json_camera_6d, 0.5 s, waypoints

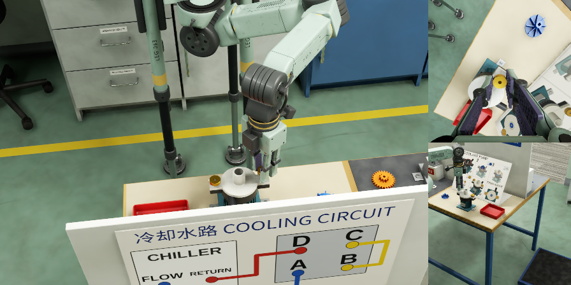R 108 56 1274, 5 68 73, 65 53 -54, 23. Camera 1115, -5 -68 -73
{"arm": {"position": [0.108, 0.056, 1.274], "rotation": [0.757, -0.505, 0.415, 0.651, 0.535, -0.538], "gripper": 0.023}}

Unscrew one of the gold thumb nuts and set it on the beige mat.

{"arm": {"position": [0.134, 0.061, 1.246], "rotation": [0.983, -0.163, 0.088, 0.179, 0.716, -0.674], "gripper": 0.014}}
